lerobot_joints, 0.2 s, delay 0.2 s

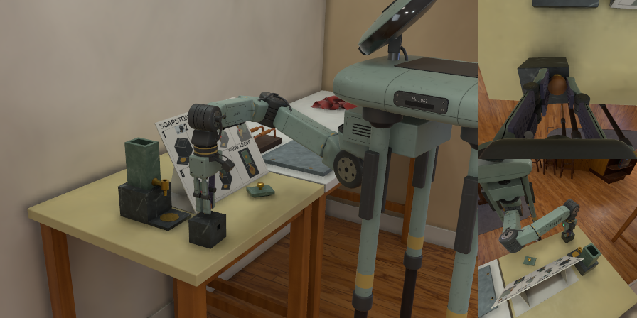R joints 9 103 -75 114 -72 98 -84, 498 327 97, 0 0 -100, 21 -98 0, 24. Torso joints 594. Base. Camera -508 1244 718, 65 -68 -34, -72 -69 0
{"j1.pos": 9.1, "j2.pos": 103.2, "j3.pos": -75.2, "j4.pos": 113.9, "j5.pos": -71.6, "j6.pos": 97.7, "j7.pos": -84.1, "grip.pos": 20, "t1.pos": 594.2, "forward.pos": 0.0, "left.pos": 0.0, "turn_left.pos": 0.0}

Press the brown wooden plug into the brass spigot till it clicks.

{"j1.pos": 9.1, "j2.pos": 103.2, "j3.pos": -75.2, "j4.pos": 113.9, "j5.pos": -71.6, "j6.pos": 97.7, "j7.pos": -84.1, "grip.pos": 12, "t1.pos": 594.2, "forward.pos": -0.2, "left.pos": -0.1, "turn_left.pos": 0.0}
